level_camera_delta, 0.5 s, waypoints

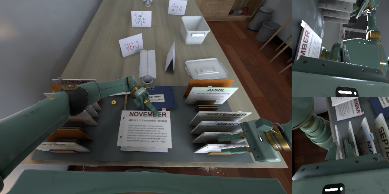R 275 445 93, -64 77 2, 2 -1 100, 26. L 44 471 228, 60 2 -80, -7 -100 -7, 5. Base. Head 2 56. Camera 1342, 0 83 56, 100 0 0

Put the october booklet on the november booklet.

R500503499500500500500 L500522499500500500495 B500500500
